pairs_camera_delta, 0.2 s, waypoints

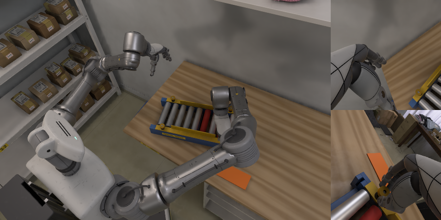R 286 138 1105, 12 58 81, 7 81 -59, 18, tips 16 32 134, 26 67 135, 7 67 135, -11 46 60. L -21 -209 1092, 12 58 80, -59 69 -41, 104, tips 9 10 133, 25 -112 135, 7 -113 135, -11 -113 131. Base. Camera 1103, -12 -58 -80

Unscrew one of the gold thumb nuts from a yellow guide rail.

R: position x=+1 y=-1 z=-1 rotation rx=-3.1 ry=-12.2 rz=-17.4 grip=-15 thumb thumb_x=+3 thumb_y=+31 thumb_z=-12 index index_x=-3 index_y=-14 index_z=-5 middle middle_x=-1 middle_y=-13 middle_z=-6 ring ring_x=+0 ring_y=-1 ring_z=+1 | L: position x=+0 y=+0 z=+0 rotation rx=+0.1 ry=+0.0 rz=+0.0 | base forward=+0 left=+0 turn_left=+0.0
